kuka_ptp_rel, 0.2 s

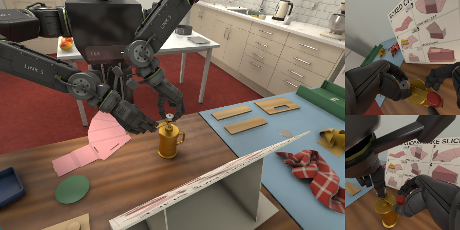R joints 99 30 -114 101 71 -15 86, 525 64 957, -23 67 -71, 95 32 0, 24, tips 13 21 105, 20 58 106, 5 57 105, -8 34 56, -18 33 50. L joints 127 11 -137 103 95 -77 138, 516 127 961, 0 0 -100, -49 -87 0, 20, tips 13 -22 105, 20 -54 106, 6 -56 106, -8 -33 55, -18 -33 50. Torso joints 680. Base. Camera 957 -46 1316, -74 31 -59, 34 94 7

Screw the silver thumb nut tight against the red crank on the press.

L: PTP_REL {A1 1.67, A2 4.16, A3 -0.63, A4 6.04, A5 -9.33, A6 6.56, A7 -8.41}
L: GRIP(5.4)
L: SET_thumb({thumb_x 0.2, thumb_y -9.8, thumb_z -1.6})
L: SET_index({index_x -0.8, index_y -0.2, index_z -0.7})
L: SET_middle({middle_x 0.8, middle_y 4.8, middle_z -0.6})
